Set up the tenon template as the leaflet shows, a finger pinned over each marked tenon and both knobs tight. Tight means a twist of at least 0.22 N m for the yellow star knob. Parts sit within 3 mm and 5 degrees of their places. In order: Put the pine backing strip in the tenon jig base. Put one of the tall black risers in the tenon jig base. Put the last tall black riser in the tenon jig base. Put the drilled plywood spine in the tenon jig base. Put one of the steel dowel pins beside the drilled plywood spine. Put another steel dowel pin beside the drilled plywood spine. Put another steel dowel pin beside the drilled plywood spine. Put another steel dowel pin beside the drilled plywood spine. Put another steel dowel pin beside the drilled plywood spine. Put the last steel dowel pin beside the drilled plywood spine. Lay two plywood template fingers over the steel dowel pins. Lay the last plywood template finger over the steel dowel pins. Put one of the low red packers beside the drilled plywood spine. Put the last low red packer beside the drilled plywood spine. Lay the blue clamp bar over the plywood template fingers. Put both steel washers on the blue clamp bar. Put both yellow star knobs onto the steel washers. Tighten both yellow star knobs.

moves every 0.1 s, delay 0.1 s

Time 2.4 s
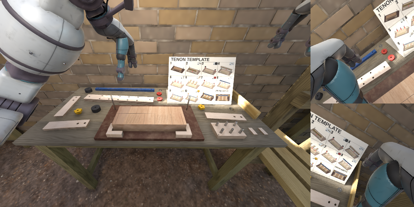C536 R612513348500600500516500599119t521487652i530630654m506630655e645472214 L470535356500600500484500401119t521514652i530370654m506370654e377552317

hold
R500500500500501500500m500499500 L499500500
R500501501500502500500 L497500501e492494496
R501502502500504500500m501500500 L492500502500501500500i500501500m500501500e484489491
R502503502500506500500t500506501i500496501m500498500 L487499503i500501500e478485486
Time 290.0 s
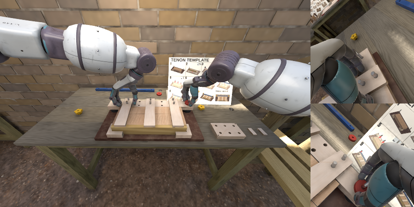C536 R545583368500600500472500596030t521533653i529583655m506584654e642549273 L459584366500600494600500498061t522483653i530401654m506402654e389502319

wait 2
Rt500505499i500497499m500497499
Rt500501500i500499500m500499500
Rt500499500i500501500m500501500
hold
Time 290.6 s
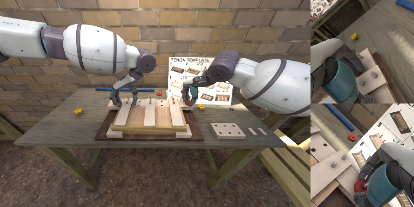C536 R545583368500600500472500596032t521531653i530583655m506585654e642549273 L459584366500600494600500498061t522483653i530401654m506402654e389502319

Rt500499500i500501500m500501500
R500500500t500499500i500501500m500501500
Rt500495500i500506500m500505500
Rt500490500i500511500m500510500
Rt500493500i500509500m500508500
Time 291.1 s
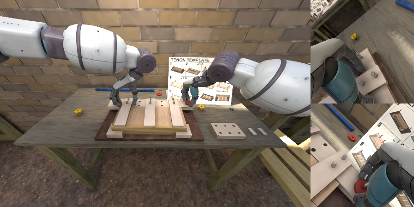C536 R545583368500600500472500596043t521526653i530590655m506591654e642549273 L459584366500600494600500498061t522483653i530401654m506402654e389502319

Ri500504500m500503500
hold
Ri500499500
Rm500499500
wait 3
R500498500 L500497500
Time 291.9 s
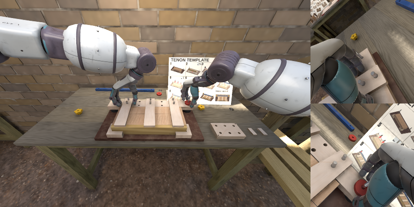C536 R545583368500600500472500596050t521522653i530593655m506593654e642549273 L459584366500600494600500498061t522483653i530401654m506402654e389502319

R501496500 L500494500
R501492500 L500487501
R501488500 L501482501
R500482500 L503475503501503500500
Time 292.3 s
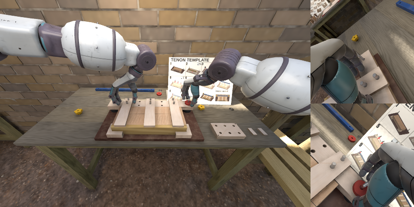C536 R545580368500600500472500596050t521522653i530593655m506593654e642548273 L459579366500600494600500498061t522483653i530401654m506402654e389500318

R499478499i500499500 L505472506503507500500
R500475498 L508474510504512500500e503485495
R502475496500501500500t500502500i500498500m500498500e501486500 L511481513504515500500e504487496
R507478493500503500500i500497500m500499500 L513490516503517500500e505492499
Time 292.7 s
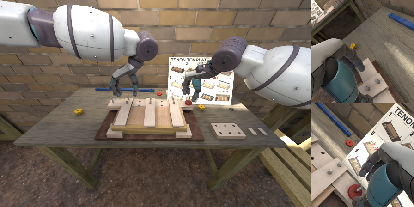C536 R545571367500600500473500596049t521523653i530592655m506593654e641544273 L462569370500600498599500483061t522483653i530401654m506402654e390495316

R510483490500504500500t501507499i500495499m500498499 L514496518502517500500
R512488489500505500500t500502500i500498500m500498500 L513500519501517500500t500499500i500501500m500501500
R511491490500505500500t500503500i500497500m500499500 L513501519501518500500
R508493491t500507499i500494499m500497500 L512502519501518500500t500497500i500502500
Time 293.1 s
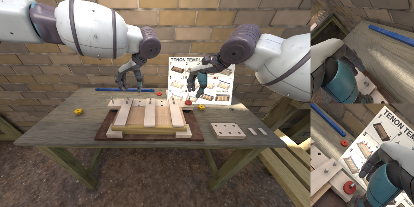C536 R549565363500600501479499598043t521527653i530589655m506591654e644541270 L467568378499600500591501459060t522482653i530402654m506402654e392494317

R507495493499502500500t500501500i500499500m500498500 L512502519501518500500t500499500i500501500m500501500
R505497495499502500500t500502500i500499500m500499500 L512502520500517499500t500498500i500501500e502500501
R503499497t500497501i500503501m500499501 L513502520500517499500t500494499i500504500m500502500
Ri500502500 L513501520501518499500t499500500i500500501m500500501
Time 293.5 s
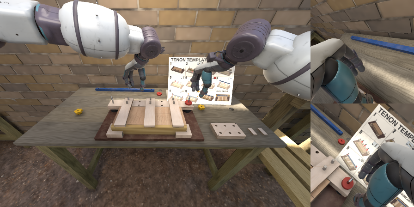C536 R552563361500600500482500598038t521529653i530587655m506589654e646540268 L473568386499600499578500438055t522479653i530404654m506403654e393495318

L514502519501518499500t500496500i500503500m500502500
R500500500 L514502521501517499500t500502500i499500500m500501500
L515503522501517499500t500501500i500501500e503503503
L517503522501518499500t500501500m500501500
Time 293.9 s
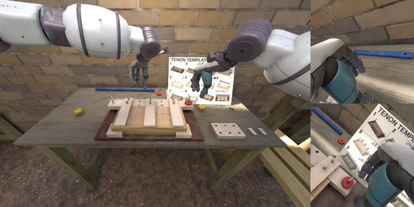C536 R552563361500600500482500598040t521528653i530588654m506588655e646540267 L479569394499600500560500420053t522479653i529405655m506405654e395497319

L518504522500518499500
R500500500 L519506522500518499500
L522508523501517499500
L526511523501517499500e512509508
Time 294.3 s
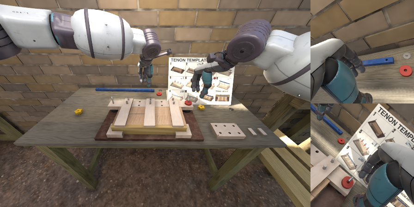C536 R552564361500600500482500598040t521528653i530588654m506588655e646540268 L487571404499600499538500408053t522479653i530405655m506405654e398500322

L529515523501517499500e516510510
L530517523501517499500e517513511
L529520523501516499500e518516512
L526525521501514499500e516519511
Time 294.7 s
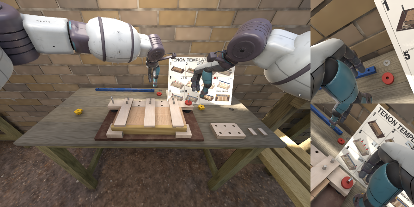C536 R552563361500600500482500598040t521528653i530588654m506588655e646540268 L499577413499600499515500401053t522479653i530405655m506405654e405505327

L523527518501512499500e515518510
L516527513500509499500
L511524510500507499500
L505522506501504499500
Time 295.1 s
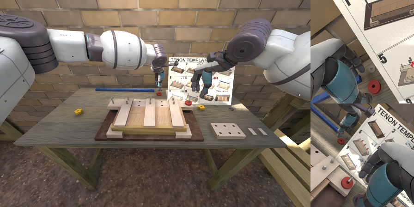C536 R552564361500600500482500598040t521528653i530588654m506588655e646540268 L506588419499600499501499400053t522479653i530405655m506405654e411512330

L503518504501502499500
L501512501
L501507500500501499500
hold
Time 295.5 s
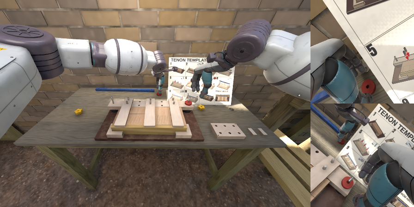C536 R552564361500600500482500598040t521528653i530588654m506588655e646540267 L507593420500600500499500400053t522479653i530405655m506405654e411515331

L500501500
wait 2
L500501500
L500502500
L500504500
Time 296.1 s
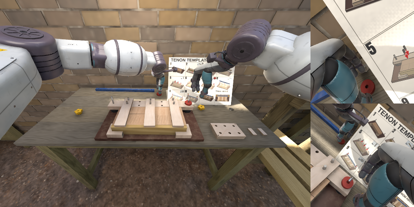C536 R552564361500600500482500598040t521528653i530588654m506588655e646540268 L507594420500600500498500400053t522479653i530405655m506405654e411516331

L500505501e502499500
L500506501
L500505501
L500505500
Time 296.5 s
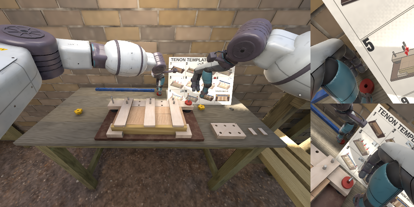C536 R552563361500600500482500598040t521528653i530588654m506588655e646540267 L507595420500600500498500400053t522479653i530405655m506405654e412516331

L500506500
L500506500
L500506501
L499506500
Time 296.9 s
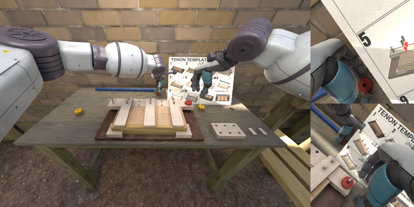C536 R552563361500600500482500598040t521528653i530588654m506588655e646540268 L507597420500600500498500400053t522479653i530405655m506405654e412517331

L499506500
L499505500
L499504500
hold
